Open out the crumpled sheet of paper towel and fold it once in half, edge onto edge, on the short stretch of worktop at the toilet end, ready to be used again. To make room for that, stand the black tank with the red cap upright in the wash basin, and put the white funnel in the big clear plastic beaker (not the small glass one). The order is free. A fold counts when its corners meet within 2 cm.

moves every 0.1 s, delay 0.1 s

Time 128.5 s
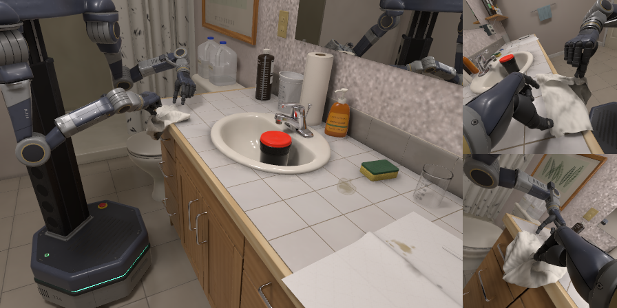C529 R428622555519585549531447579000t506547624i518542623m506546563r490542558l479541553e353621468 L450621582478589460448524582054t515501624i515406626m506456574r490460566l479461559e379607621

L497509499e500508488
L498502500
hold
Lt499501500
hold
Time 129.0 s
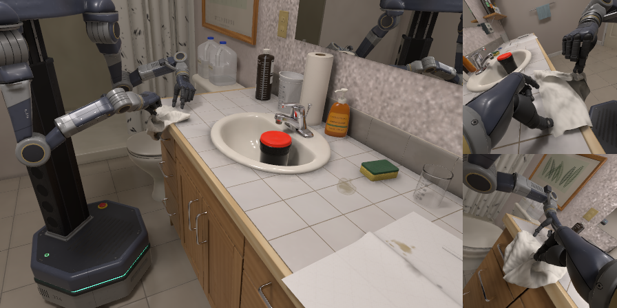C529 R428622555519585549531447579000t506547624i518542623m506546563r490542558l479541553e353621468 L450624582478589460449524582053t516500624i515406626m506456574r490460566l479461559e379611615

R499498499 L499501500t499502500
R499489497498500500500 L500501503
R498479496497500501500 L502501506
R497474495497500502500 L503500508t497504500
R497472494497500502500 L503500510
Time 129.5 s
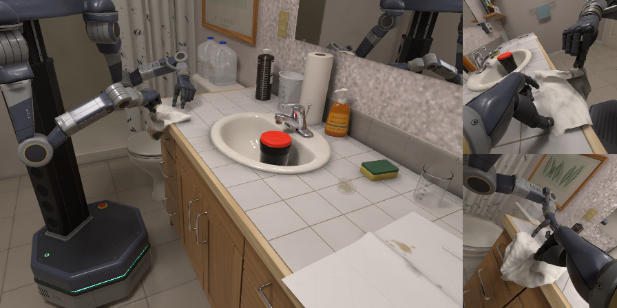C529 R427617553519586547531449580000t506547624i518542623m506546563r490542558l479541553e357620466 L450624583477589460449524582052t518499625i515406626m506456574r490460566l479461559e380611616

R497471494496500501500 L503500510
R498471493496500501500 L503501510t495504499
R498471494497500502500 L504501511
R497472494497500502500 L505501514t494504499
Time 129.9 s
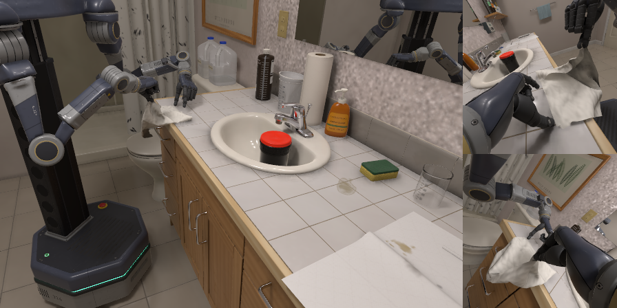C529 R427605550517589542533455583000t506547624i518542623m506546563r490542558l479541553e369616461 L452624587477589460448524582054t518500625i515406626m506456574r490460566l479461559e381609618

R498480496497500501500 L507501520t493504499
R499491499497500501500 L509501525
R499506502499500500500 L510501527t492504498
R500519504501500499500 L510501527e510486516
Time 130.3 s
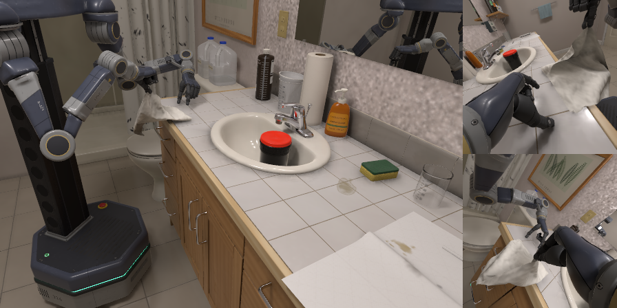C529 R426597549515591538534459585000t506547624i518542623m506546563r490542558l479541553e379612459 L455624595477589460448524582054t517500625i515406626m506456574r490460566l479461559e384606622

R501526506503500499500 L509500526t492504498
R501528507505500498500 L508500523t492504499
R501528507506500497500 L507501519t493503499
R501527506506500497500 L507501517
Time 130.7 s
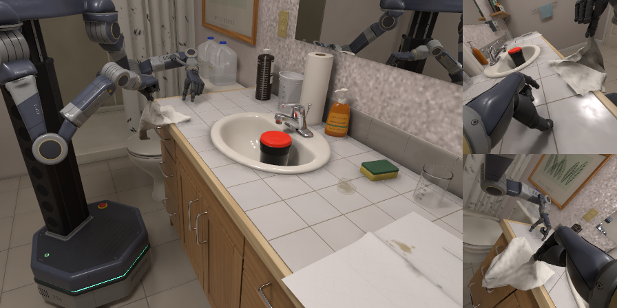C529 R427607551516589542533455583000t506547624i518542623m506546563r490542558l479541553e368617462 L459624606477589460448524582055t515501624i515406626m506456574r490460566l479461559e388600628

R500524505505500498500 L506501515t494503499
R500519505504500498500 L504501512
R500511503 L502501506
hold
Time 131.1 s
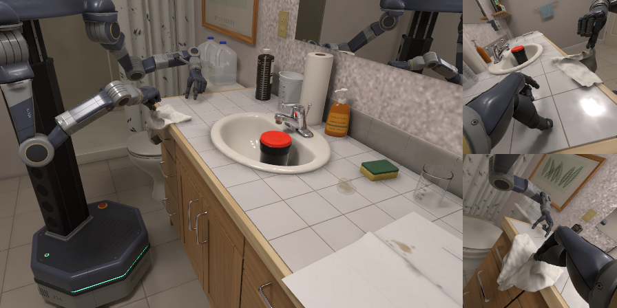C529 R428617554519585549531448579000t506547624i518542623m506546563r490542558l479541553e356620467 L461624612477589460448524582054t514500624i515406626m506456574r490460566l479461559e392597631

L500501501
Lt495504499
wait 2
R499489500499499501500e516496489 L499490500t498497500i500504500
R499477500497497501500e532491483 L500477500t500488500i500511500
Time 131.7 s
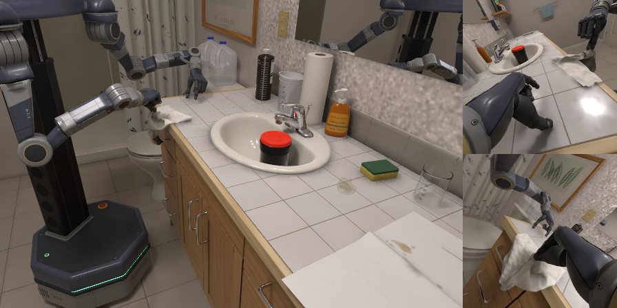C529 R428618555520585549531447579000t506547624i518542623m506546563r490542558l479541553e355620467 L461624613477589460448523582054t514500624i515406626m506456574r490460566l479461559e392597631

R499469499495496501500 L503463503498499500500i500511500
R498465500495495502500 L505455505496499501500t503488500i500511500e511481513
R499463501495494502500 L510452512494498503500t502489500i500511500e517475515
R501462503495494501500 L515453518491497504500t501490500i500511500e524471514
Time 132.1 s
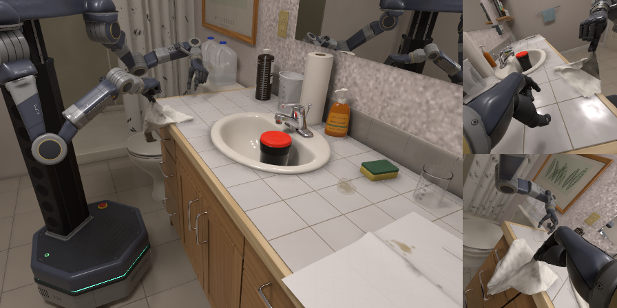C529 R427606555515588544528453584000t506547624i518542623m506546563r490542558l479541553e372615460 L463610614477588458448525581036t514489624i515418626m506456574r490460566l479461559e394592635

R504462505495493501500 L517455520490497505500t500499500i500502500
R506461507496491501500 L517456520490497505500t500495500i500507499m500500499r500500499l500500499e525465511
R507461509496490501500 L516458518491497504500t500498500i500502500m500500501r499500500l500500501e523462511
R509461511496490501500 L514462516492498504500t500496500r500500501l500500501e519457510
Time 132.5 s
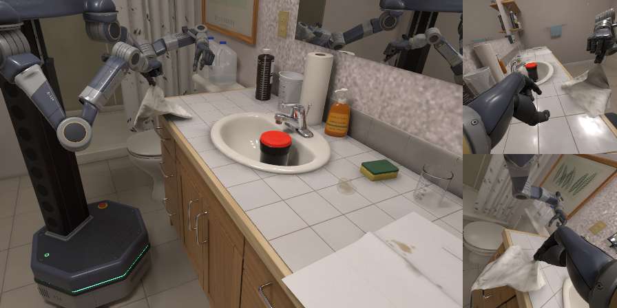C529 R429590557509592539519460590000t506547624i518542623m506546563r490542558l479541553e395601459 L470590623473579445442533574025t515481624i515427626m506456574r490460566l479461559e405578640

R511461512497489500500 L509471512493498503500t500496499i500505499m501500500r500500499l500500499e512459510
R511462513497489500500 L506480509496498502500t500499500i500501500m500499500r501500500l500500499e507467506
R511463514497489500500t509508498i500499499 L502490505m500499500r499500500e504482502
R512463514497489500500 Lm499500500r500500501l500500501e502494500
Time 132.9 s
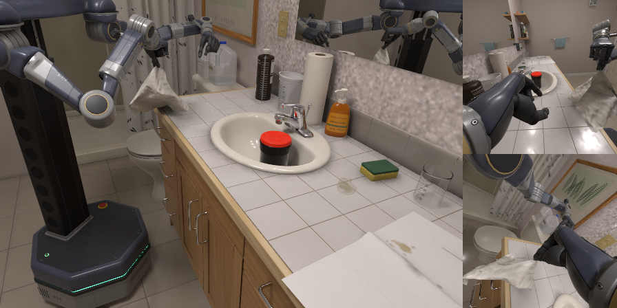C529 R434573562502594534504466594000t506547624i518542623m506546563r490542558l479541553e411583466 L475577629472572436438537569018t515477624i515431625m507456574r490460565l479461559e410561644

R512463513497489500500
R512462513497489499500t509509498i500497499m501499501r500500499l500500499
R511464513497489499500t510511497i501496498m501499500
R510467512497490500500t510513497i501495498r500501498
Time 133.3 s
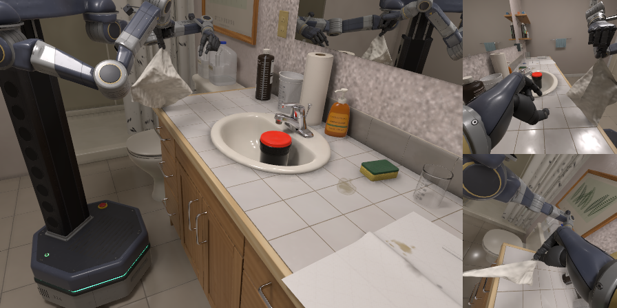C529 R439556568497596529487471595000t506547623i518542622m506545563r490542558l478541552e420564477 L476576629472572436438537569020t515478624i516429626m506456574r490460566l478461560e410560645

R508473509498492500500t510514496i501494497
R505481506499495500500t510516495i501493497l500501499
R502491502500498500500t509514496i500495498m500499500
Rt509509498i500499500
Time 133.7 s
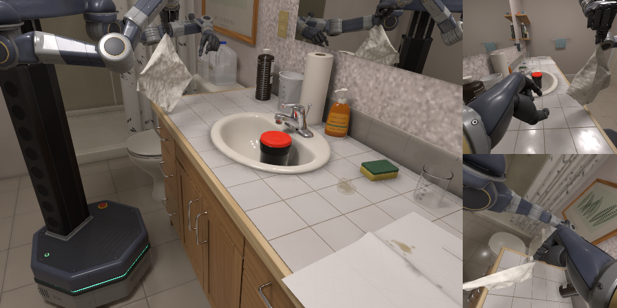C529 R443545573493597525475474593000t507547624i519541622m506546563r490543556l478542551e421549488 L476576629472572436438537569020t515478624i516429626m506456574r490460566l478461560e410560645

Rt509507499i500500499l501499501
Ri500499500m500498501r500499501
hold
R498499500i500501500m501498502l500500501
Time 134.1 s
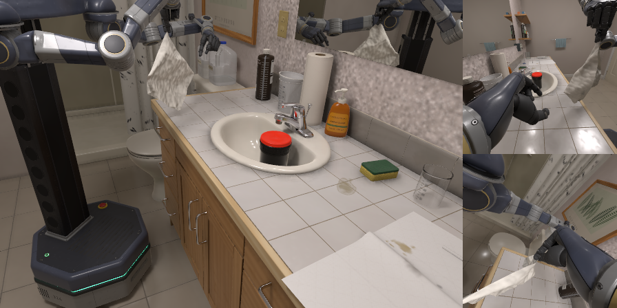C529 R443544573493597525475474593000t506546624i518541622m506546563r490543556l478541552e421549488 L476576629472572436438537569020t515478624i516429626m506456574r490460566l478461560e410560645

Rr500500501
hold
Ri500501501
hold
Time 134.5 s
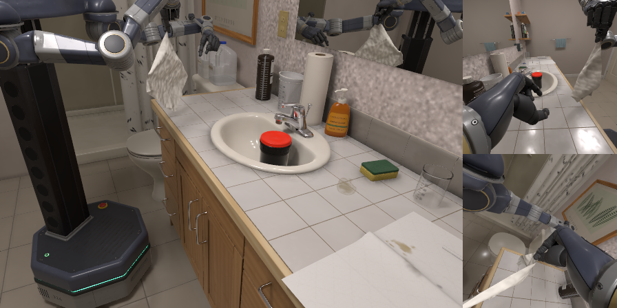C529 R443544573493597525475474593000t507546624i519541621m506546564r490542558l478541552e421549489 L476576629472571436438537569020t515478624i516429626m506456574r490460566l478461560e410560645

hold
hold
hold
hold
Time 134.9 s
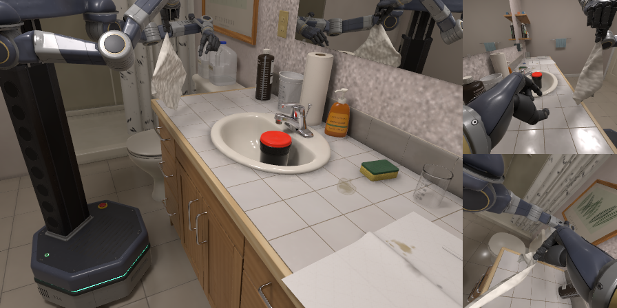C529 R443544573493597525475474593000t507546624i519541622m506546564r490542558l478541552e421549489 L476576629472572436438537569020t515478624i516429626m506456574r490460566l478461560e410560645

hold
hold
hold
hold
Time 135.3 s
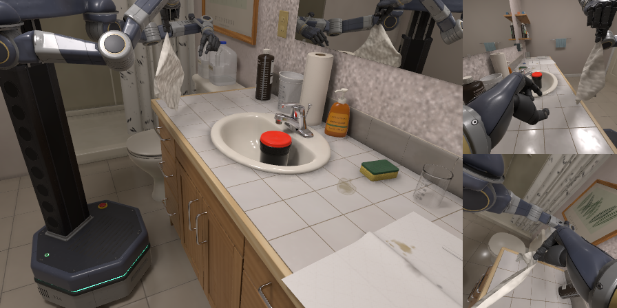C529 R443544573493597525475474593000t507546624i519541622m506546564r490542558l478541552e421549489 L476576629472572436438537569020t515478624i516429626m506456574r490460566l478461560e410560645

hold
hold
hold
hold
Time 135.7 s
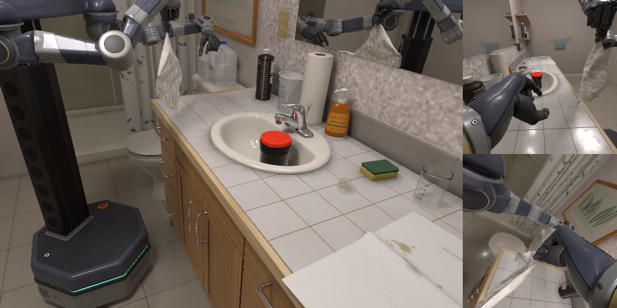C529 R443544573493597525475474593000t507546624i519541622m506546564r490542558l478541552e421549489 L476576629472572436438537569020t515478624i516429626m506456574r490460566l478461560e410560645

hold
hold
hold
hold
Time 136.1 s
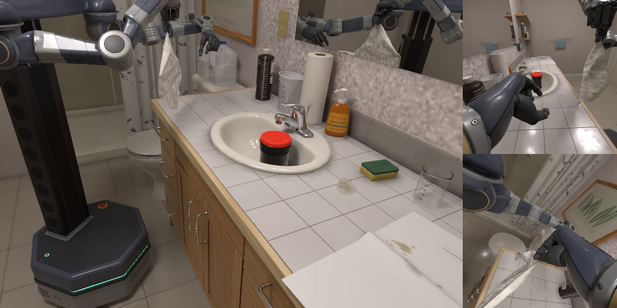C529 R443544573493597525475474593000t507546624i519541622m506546564r490542558l478541552e421549489 L476576629472572436438537569020t515478624i516429626m506456574r490460566l478461560e410560645

hold
hold
hold
hold
R504499495500503500500 L500499495498497501500
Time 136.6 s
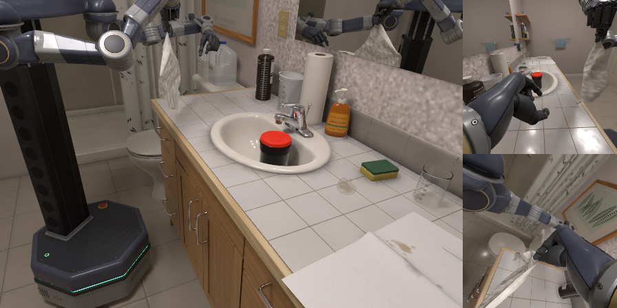C529 R443544573493597525475474593000t507546624i519541622m506546564r490542558l478541552e421549489 L476576629472572436438537569020t515478624i516429626m506456574r490460566l478461560e410560645

R510499492500507500500 L502499491496493502500
R513498489500510500500 L503499487494490502500
R515498488500511499500 L504499483493487503500
R516498488500511499500 L505500481493485504500
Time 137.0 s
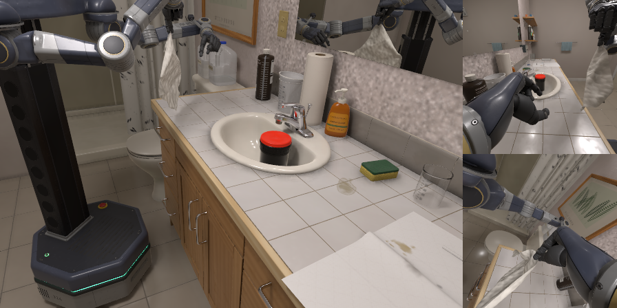C529 R448544570495597525484474595000t507546624i519541622m506546564r490542558l478541552e421549486 L477576625476567430431539561020t515478624i516429626m506456574r490460566l478461560e406564645

R516498488500512500500e501497488 L505500481492485504500
R515498489500512500500e501495487 L505500481492485504500
R515498488500512500500e500497490 L505500480492484504500e479529492
R516498488500511500500 L505500480492484504500e482534487
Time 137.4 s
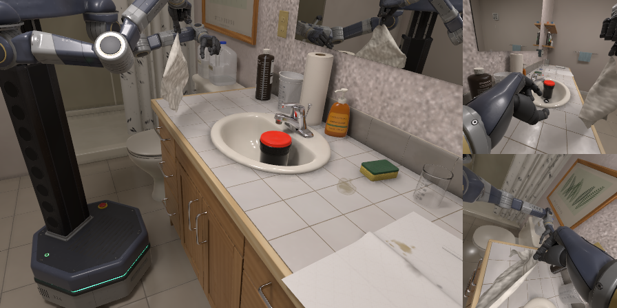C529 R456543566500597526501474597000t507546624i519541622m506546564r490542558l478541552e422548480 L481576617489557419417540539020t515478624i516429626m506456574r490460566l478461560e395574645

R516498488500511499500 L505500480492485503500e484534484
R516498488500512499500 L505500480492485503500e486532482
R516498488500512500500 L504500480492485504500e487532479
R515498488500512500500 L504500479492485504500e488531477
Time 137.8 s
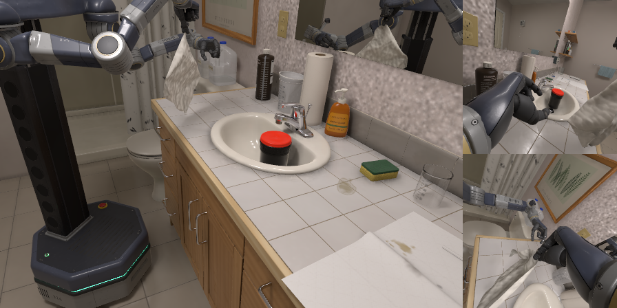C529 R464542561505597525518474595000t507546624i519541622m506546564r490542558l478541552e422548476 L484576608507546412409539513020t515478624i516429626m506456574r490460566l478461560e388589638

R515498488500512499500 L505500479492484504500e490529475
R516497489500511499500 L505500479492484504500e491528472
R516498489500511500500 L504501478492485504500e492526470
R516498488500512500500 L503502477492485504500e493526467
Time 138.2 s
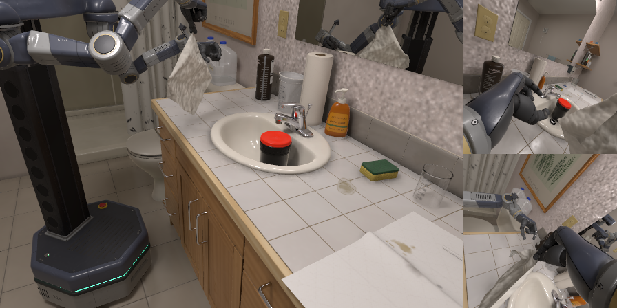C529 R472542556509597524534474590000t507546624i519541622m506546564r490542558l478541552e422547473 L488576599526536410406533487020t515478624i516429626m506456574r490460566l478461560e383602627

R516498488500512500500 L502503475492485504500e494526463
R516497489500512499500 L502504474492485504500e496525458
R515498489500512499500 L502504473492485504500e498523453
R515498489500512500500 L502505473492485504500e498520448
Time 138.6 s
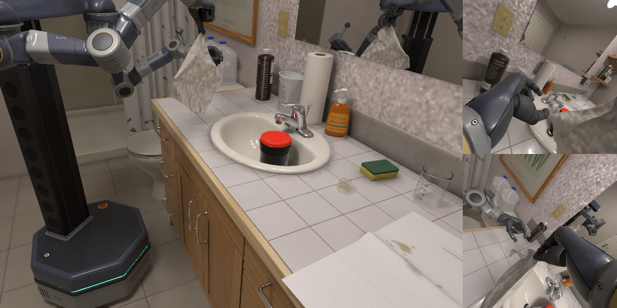C529 R480541551513597522550474583000t507546624i519542622m506546564r490542558l478541552e421545471 L491577588544527414411524462020t515478624i516429626m506456574r490460566l478461560e380614610

R516498488500512500500 L502505473492485504500e498516446
R516497488500511499500 L502505473492485505500e497511447
R516498488500511499500 L501505474492485505500
R515498489500512500500 L501505476493485504500
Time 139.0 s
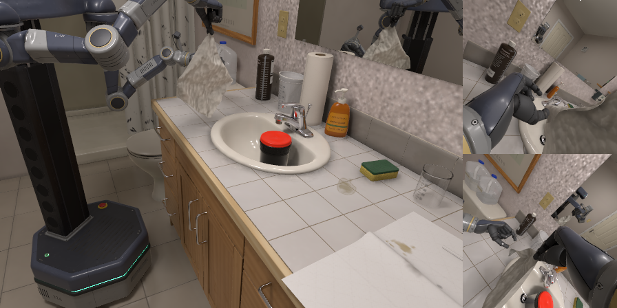C529 R488540546517597519564474572000t507546624i519542622m506546564r490542558l478541552e421543470 L493579577561519423421512440020t515478624i516429626m506456574r490460566l478461560e380621586

R514498490500512500500 L501504478494487503500
R512498492500509499500 L500503483496490503500
R509498494500507499500 L500501489497493502500
R504499496 L500500495
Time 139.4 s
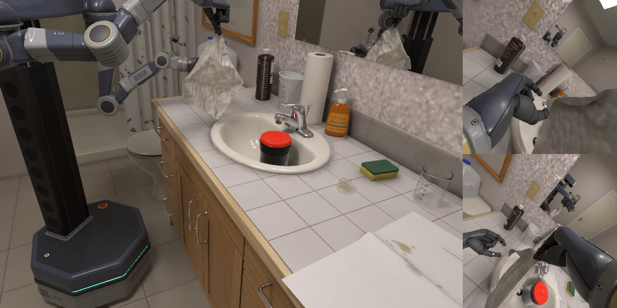C529 R495540542520597516575474561000t507546624i519542622m506546564r490542558l478541552e421541471 L495581568574516435434502425020t515478624i516429626m506456574r490460566l478461560e377621575

hold
hold
hold
L498500500
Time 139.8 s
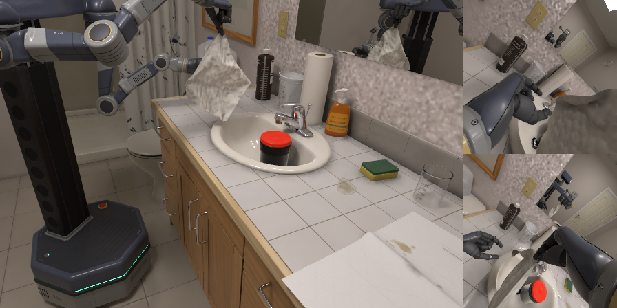C529 R497540541521597515577474558000t507546624i519542622m506546564r490542558l478541552e421540471 L495581567576516437436500423020t515478624i516429626m506456574r490460566l478461560e376621575

hold
hold
hold
hold
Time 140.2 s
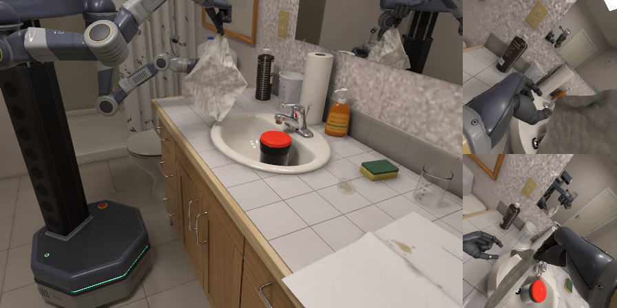C529 R496540541521597515577474558000t507546624i519542622m506546564r490542558l478541552e421540471 L495581567576516437436500423020t515478624i516429626m506456574r490460566l478461560e376621575

hold
hold
hold
hold
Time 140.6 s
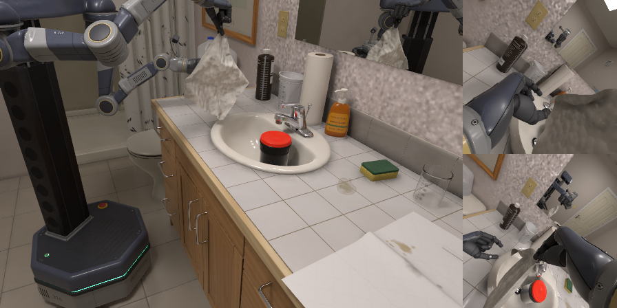C529 R496540541521597515577474559000t507546624i519542622m506546564r490542558l478541552e421540471 L495581567576516437436500423020t515478624i516429626m506456574r490460566l478461560e376621575

hold
hold
hold
hold
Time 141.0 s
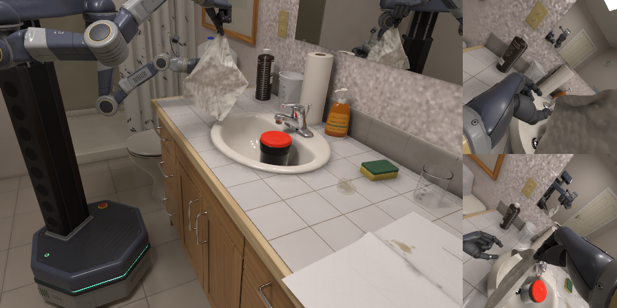C529 R496540541521597515577474559000t507546624i519542622m506546564r490542558l478541552e421540471 L495581567576516437436500423020t515478624i516429626m506456574r490460566l478461560e376621575

hold
L500500498500497500500i500501500
L502500495499493499500t500495499i500505499r500500499l500500499
L502500492499492499500t500498500i500501500r499500500l501500500
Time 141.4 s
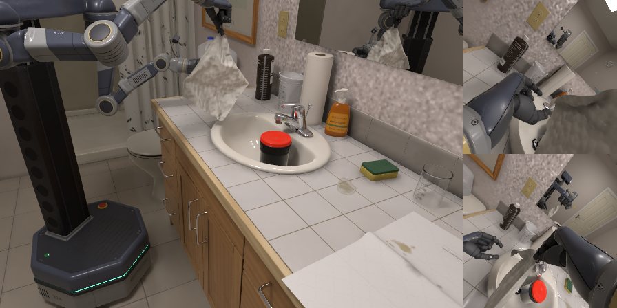C529 R496540541521597515577474559000t507546624i519542622m506546564r490542558l478541552e421540471 L495581566578516439439500421019t515478624i516430626m506456574r490460566l478461560e376621575

L502500491499491499500t500495499i500505499r500500499l501500499
L503500492500490499500t499501500i499499500r500500501l501500500
L504500492500490498500r500500501
L506500491499492498500t500502501r500500501l500500501
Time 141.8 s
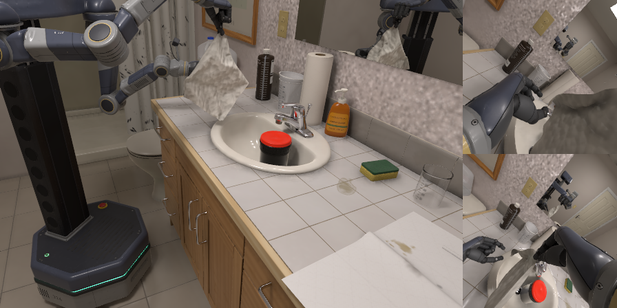C529 R496540541521597515577474559000t507546624i519542622m506546564r490542558l478541552e421540471 L498581563586514451450500413015t515474624i515432625m506457574r490460566l479461559e378621579

L509501490499495499500
L512500491500497499500r500500499
L513501492
L511501492e524494515
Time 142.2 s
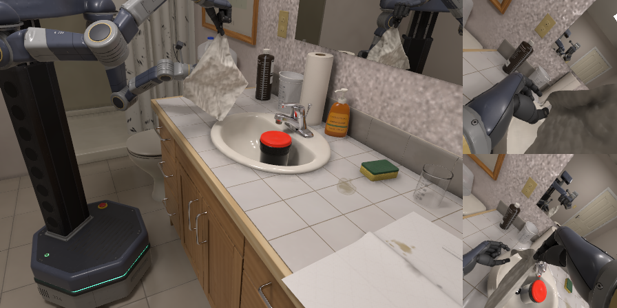C529 R496540541521597515577474559000t507546624i519542622m506546564r490542558l478541552e421540471 L503582559589512457456501410017t515476625i515431625m506456574r490460566l479461560e388620590

L508500493
L504500496
hold
hold
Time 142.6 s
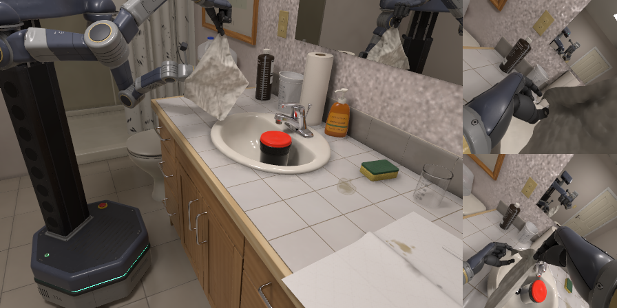C529 R496540541521597515577474559000t507546624i519542622m506546564r490542558l478541552e421540471 L507582557589512457456501410017t515476625i515431625m506456574r490460566l479461560e396618594

Lt500495500i500503500
L499499499t500494500i500504500
Lt500494500i500504500
Lt500495500i500504500
Lt500495500i500504500
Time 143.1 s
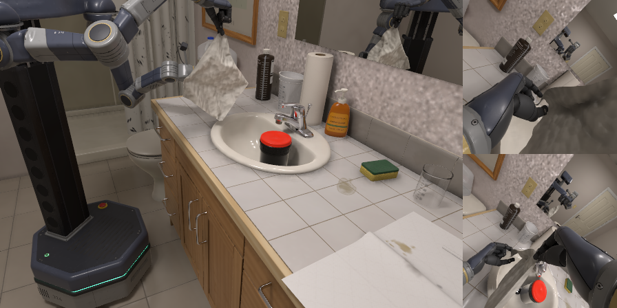C529 R496540541521597515577474559000t507546624i519542622m506546564r490542558l478541552e421540471 L507582557589512457456501410009t515470625i515435625m506457574r490460566l479461560e396618594

Lt500495500i500505500
Lt500495500i500505500
Lt500495500i501505500
Lt500495500i501505500
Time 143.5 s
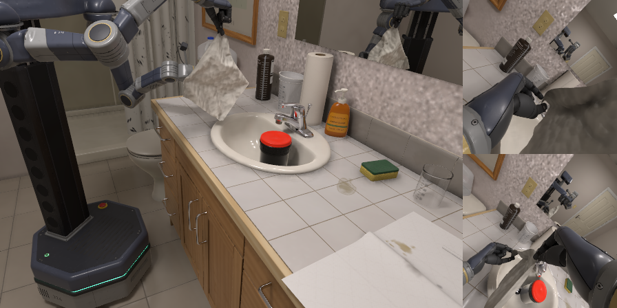C529 R496540541521597515577474559000t507546624i519542622m506546564r490542558l478541552e421540471 L507582557589512457456501410000t515464625i516440626m506457574r490460566l479461560e396618594

Lt500495500i501505500
Lt500495500i500505500
Lt500494500i500505500
Lt500494499i501506499
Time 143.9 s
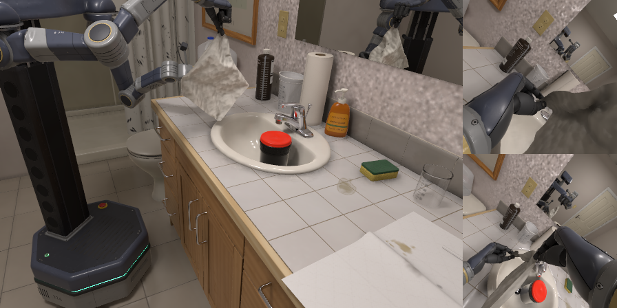C529 R496540541521597515577474559000t507546624i519542622m506546564r490542558l478541552e421540471 L507582557589512457456501410000t515459625i516445626m506456574r490460566l479461560e396618594

Lt500494499i501507498
Lt500494498
Lt501489496i502512496m501500498r500500498l500500498
Lt501482494i503519493m501500497r500500497
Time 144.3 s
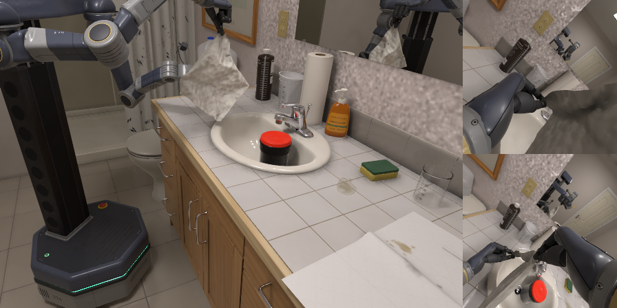C529 R496540541521597515577474559000t507546624i519542622m506546564r490542558l478541552e421540471 L507582557589512457456501410000t515459626i516445626m506456574r490460566l479461560e396618594

Lt501480493i503520492r500500497l501500497
Lm500500497r500500497
Lm500500497r500500497l501499497
Li500519492m500500497r500500497
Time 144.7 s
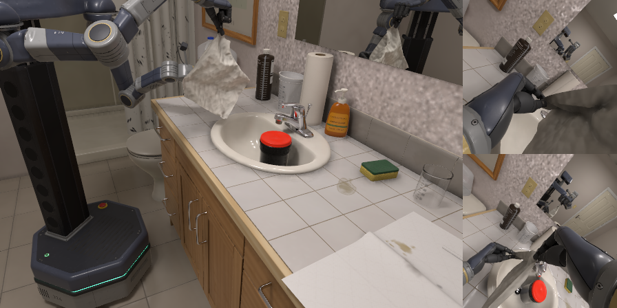C529 R496540541521597515577474559000t507546624i519542622m506546564r490542558l478541552e421540471 L507582557589512457456501410000t516458626i520447626m506456570r490460562l479461557e396618594

Lm500500497r500500497l500500498
Lm500500497r500499497l500500498
Lm500500497l500500498
Lm500500497r500499498l500499498
